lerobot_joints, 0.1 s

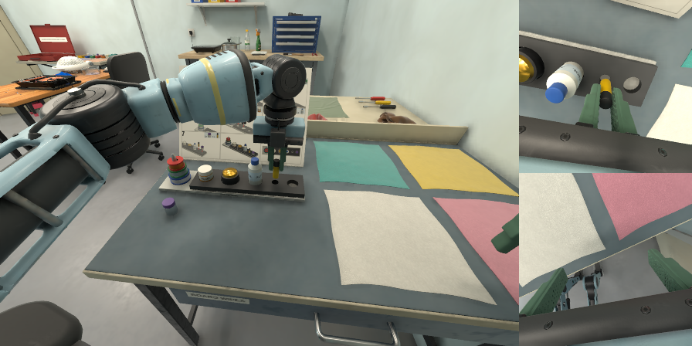R joints 125 54 -64 104 -84 115 -128, 505 -304 925, 0 0 -100, 0 -100 0, 110. L joints 136 19 -90 67 98 -97 61, 634 127 882, 0 0 -100, 22 -97 0, 15. Torso joints 257. Base. Head 20 38. Camera 240 30 1170, 74 27 -61, 34 -94 0
{"right_j1.pos": 125.0, "right_j2.pos": 53.5, "right_j3.pos": -63.8, "right_j4.pos": 104.1, "right_j5.pos": -84.2, "right_j6.pos": 114.6, "right_j7.pos": -128.3, "right_grip.pos": 100, "left_j1.pos": 136.3, "left_j2.pos": 19.3, "left_j3.pos": -90.1, "left_j4.pos": 66.7, "left_j5.pos": 97.6, "left_j6.pos": -96.7, "left_j7.pos": 60.8, "left_grip.pos": 14, "t1.pos": 257.0, "forward.pos": 0.0, "left.pos": 0.0, "turn_left.pos": 0.0, "pan.pos": 20.1, "tilt.pos": 37.8}

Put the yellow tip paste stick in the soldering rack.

{"right_j1.pos": 125.0, "right_j2.pos": 53.5, "right_j3.pos": -63.8, "right_j4.pos": 104.1, "right_j5.pos": -84.2, "right_j6.pos": 114.6, "right_j7.pos": -128.3, "right_grip.pos": 100, "left_j1.pos": 135.4, "left_j2.pos": 19.5, "left_j3.pos": -90.3, "left_j4.pos": 67.3, "left_j5.pos": 97.1, "left_j6.pos": -96.0, "left_j7.pos": 61.1, "left_grip.pos": 10, "t1.pos": 257.0, "forward.pos": 0.0, "left.pos": 0.0, "turn_left.pos": 0.0, "pan.pos": 20.1, "tilt.pos": 37.9}
